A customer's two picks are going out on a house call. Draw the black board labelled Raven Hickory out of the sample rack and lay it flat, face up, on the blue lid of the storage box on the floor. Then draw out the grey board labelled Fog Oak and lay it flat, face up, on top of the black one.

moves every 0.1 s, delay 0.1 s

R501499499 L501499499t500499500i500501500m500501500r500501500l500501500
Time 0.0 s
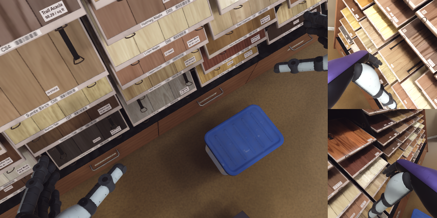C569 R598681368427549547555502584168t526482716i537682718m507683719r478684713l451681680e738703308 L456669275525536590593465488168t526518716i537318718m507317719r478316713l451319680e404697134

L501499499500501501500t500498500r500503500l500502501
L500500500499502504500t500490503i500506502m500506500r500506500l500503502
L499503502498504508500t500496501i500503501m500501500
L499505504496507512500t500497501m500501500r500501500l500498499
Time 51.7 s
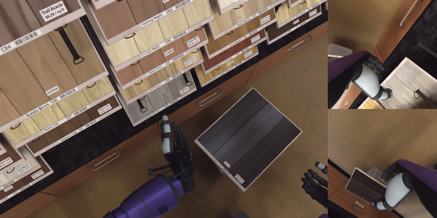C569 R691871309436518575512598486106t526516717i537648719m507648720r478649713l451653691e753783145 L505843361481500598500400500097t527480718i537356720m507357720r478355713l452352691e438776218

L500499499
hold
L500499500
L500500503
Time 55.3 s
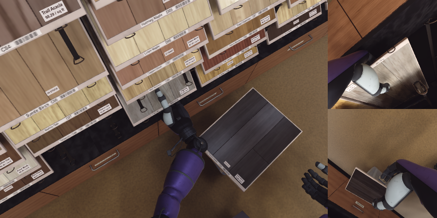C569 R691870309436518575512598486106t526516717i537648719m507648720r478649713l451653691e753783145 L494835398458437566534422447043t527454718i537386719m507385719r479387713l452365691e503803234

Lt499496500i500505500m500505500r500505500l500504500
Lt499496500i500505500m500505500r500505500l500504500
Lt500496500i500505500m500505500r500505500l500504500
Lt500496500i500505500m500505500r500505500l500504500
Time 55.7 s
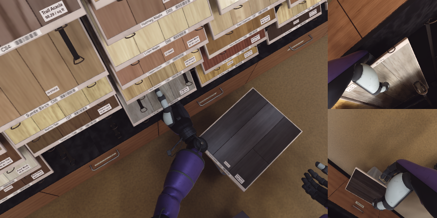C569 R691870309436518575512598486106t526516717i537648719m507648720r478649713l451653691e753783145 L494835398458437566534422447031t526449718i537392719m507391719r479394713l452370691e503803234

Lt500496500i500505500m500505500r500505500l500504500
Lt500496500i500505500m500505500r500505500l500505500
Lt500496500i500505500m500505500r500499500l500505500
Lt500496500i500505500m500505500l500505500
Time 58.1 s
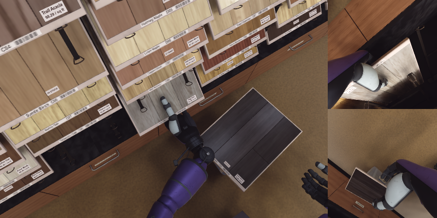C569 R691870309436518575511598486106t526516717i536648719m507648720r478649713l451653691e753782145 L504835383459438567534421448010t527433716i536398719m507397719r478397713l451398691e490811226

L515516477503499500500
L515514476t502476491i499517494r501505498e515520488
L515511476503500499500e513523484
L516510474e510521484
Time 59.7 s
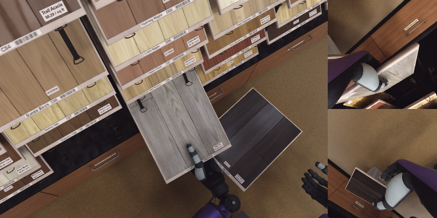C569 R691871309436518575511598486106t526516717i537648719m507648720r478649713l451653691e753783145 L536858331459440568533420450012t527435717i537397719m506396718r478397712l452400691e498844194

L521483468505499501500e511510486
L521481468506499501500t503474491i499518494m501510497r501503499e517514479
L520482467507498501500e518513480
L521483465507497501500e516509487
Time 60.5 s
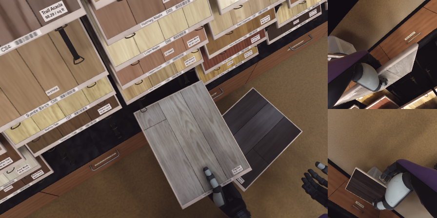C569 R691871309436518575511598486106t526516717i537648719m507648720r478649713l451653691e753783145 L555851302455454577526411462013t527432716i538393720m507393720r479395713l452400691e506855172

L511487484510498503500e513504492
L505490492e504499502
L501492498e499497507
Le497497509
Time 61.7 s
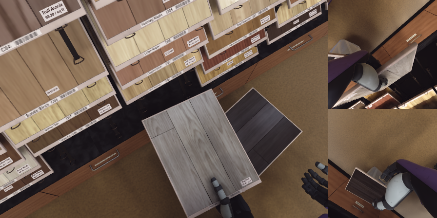C569 R691871309436518575511598486106t526516717i537648719m507648720r478649713l451653691e753783145 L562849289460458582520409463013t528432716i538392720m507393720r479395713l452400691e505859162

L507498478508512503500e462499489
L504499482508513503500e457496491
L501501487509514503500e452492494
L498502492509514503500e449489497
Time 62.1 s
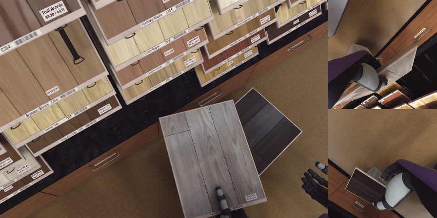C569 R691870309436518575511598486106t526516717i537648719m507648720r478649713l451653691e753783145 L567851281479462590509407463013t528431716i538392721m507392720r478395713l452400691e488858155

L496504496510514503500e448486500
L495505499510514503500e447482502
L494506503510515502500e447479504
L492507506509515501500e448476505
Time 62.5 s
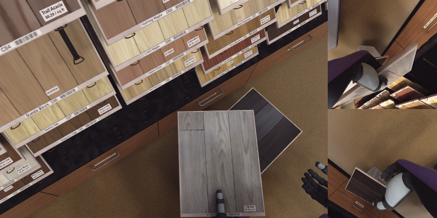C569 R691871309436518575511598486106t526516717i537648719m507648720r478649713l451653691e753783145 L567856279501463593501407463013t528431716i538392721m507392720r478395713l452400691e466851154

L491510510508515501500e451474506
L491511513508516500500e454472507
L490513517508516500500e458472508
L489514519508516499500e463472509
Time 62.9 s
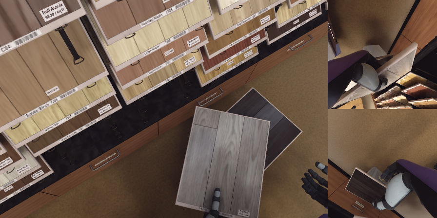C569 R691871309436518575511598486106t526516717i537648719m507648720r478649713l451653691e753783145 L566864283523464591492407465013t528431716i538391721m507392720r478395713l452400691e446839158

L489515522507516499500e469474510
L491516525506516499500e477477510
L492517529506516499500e485483510
L493518532505516499500e494491508
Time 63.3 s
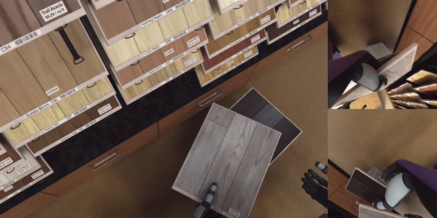C569 R691871309436518575512598486106t526516717i537648719m507648720r478649713l451653691e753783145 L564875292544465582484406468013t528431716i538391721m507392720r478395713l452400691e434827165

L494519533504514499500e503501504
L497519533504512499500e514513499
L500516531504509499500e520519499
L503513527503506498500e521516507
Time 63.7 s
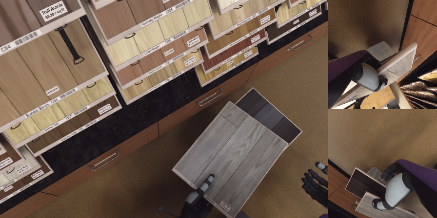C569 R691871309436518575512598486106t526516717i537648719m507648720r478649713l451653691e753783145 L564887304562467571480406473013t528431716i538391721m507392720r478395713l452400691e434824172

L504510524503504498500e520509516
L505506522503501497500e518499528
L504504519503500496500e514487541
L503500515e512485539
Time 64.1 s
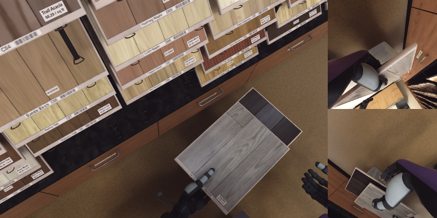C569 R691871309436518575512598486106t526516717i537648719m507648720r478649713l451653691e753783145 L566895312569469566480405477013t528431716i538391721m507392720r478395713l452400691e439824180

L501496510504499495500e510486533
L501494506e509491524
Le508493521
hold
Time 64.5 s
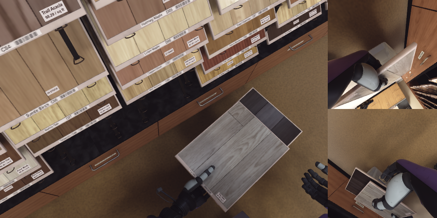C569 R691871309436518575512598486106t526516717i536648719m507648720r478649713l451653691e753783145 L566896314570471566480404479014t528431716i538391721m507391721r478395713l452400691e439821183

hold
L503497503
L505503501508498497500
L505510499
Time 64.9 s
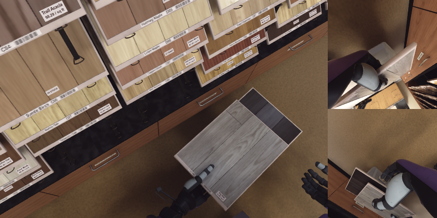C569 R691871309436518575512598486106t526516717i537648719m507648720r478649713l451653691e753783145 L566896315569471567479404479014t528431715i538390721m507391721r478395713l452400691e440822183

L502512500508497496500
L501510502507497496500
L503509502505497496500
L503505501502497498500
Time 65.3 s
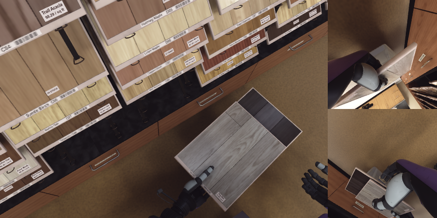C569 R691871309436518575512598486106t526516717i537648719m507648720r478649713l451653691e753783145 L566904314569471567482404477014t528431716i538390721m507391721r478395713l452400691e443825184

L501501500499498499500
L501500498
L503498497499499499500e502496508
L504495496499500500500e498488516
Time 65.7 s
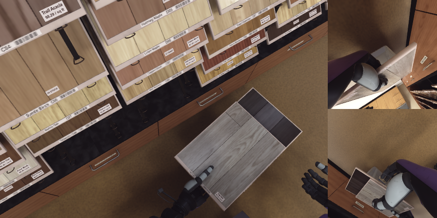C569 R691871309436518575512598486106t526516717i537648719m507648720r478649713l451653691e753783145 L566906315569474568484403480013t528431716i538392721m507392721r479395713l452400691e444827181

L502494497498500501500e494477527
L502497497497500502500e494474530
L501498497496501503500t501483494i498516495m500510497r500503499e496480523
L502496498497501502500t500494498i499505499m500503499r500501500e499492509
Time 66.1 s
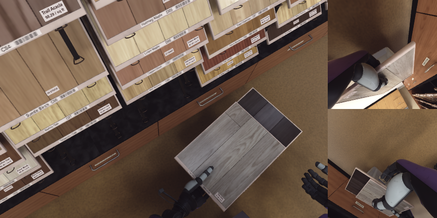C569 R691870308436518575512598486106t526516717i537648719m507648720r478649713l451653691e753783145 L566907315569480569488402483012t528431716i537393721m507394721r478396713l452400691e441817192

Lt500501500i500498500m500498500r500499500l500499500e501505496
Lt500501500i501496500m500497500r500497500l500497500
Lt500502500i501496500m500496500r500496500l500496500
Lt500503500i500495500m500495500r500495500l500495500
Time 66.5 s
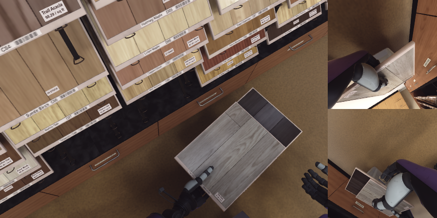C569 R691871308436518575512598486106t526516717i537648719m507648720r478649713l451653691e753783145 L566907314570481569489402484018t528434716i538389721m506390721r478393713l452397691e441816193

Lt500516500i499491499m500490499r500489500l499483500
Lt499524501i499486499m500484499r500486499l501482501
Lt499523501i500488499r500486500l501484500
Li500493500r500490500l500487500
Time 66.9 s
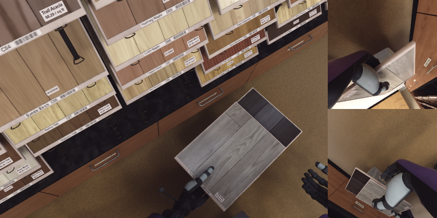C569 R691871308436518575512598486106t526516717i537648719m507648720r478649713l451653691e753783145 L566907314570481569488402485056t527457717i537375720m506374720r478377713l453377692e441816193

hold
hold
L501497498t500501501
L496497493
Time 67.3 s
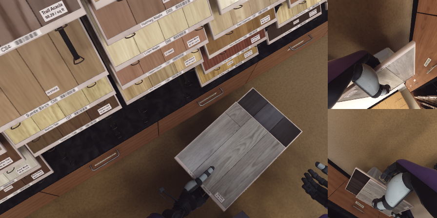C569 R691871308436518575512598486106t526516717i537648719m507648720r478649713l451653691e753783145 L566907314570481569488402485064t526462717i537373720m506373720r478372713l452369691e441816192

L489496487499501500500m501501499
L480496477
L474496470499502501500
L474495465e477507457
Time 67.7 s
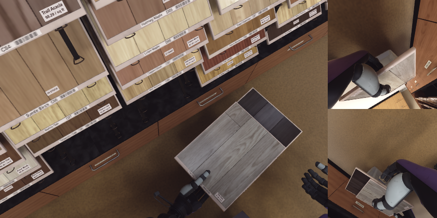C569 R691871308436518575511598486106t526516717i536648719m507648720r478649713l451653691e753783145 L557908305571484569490401488063t526463718i537373720m507374719r478372713l452369691e432812186

L477492467500502500500e480514447
L480491466500503499500e483519440
L482489468500503499500e488527431
L489486475e499539424
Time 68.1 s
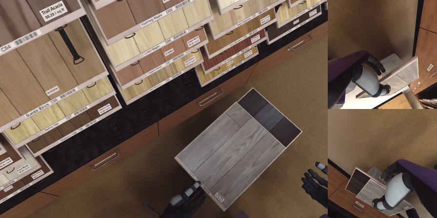C569 R691871309436518575511598486106t526516717i537648719m507648720r478649713l451653691e753783145 L545907292573486567490401491063t526463718i537373720m507374719r478372713l452369691e422812168

L495485483e505532441
L499483489502498499500e505519465
L500484490
L507482494
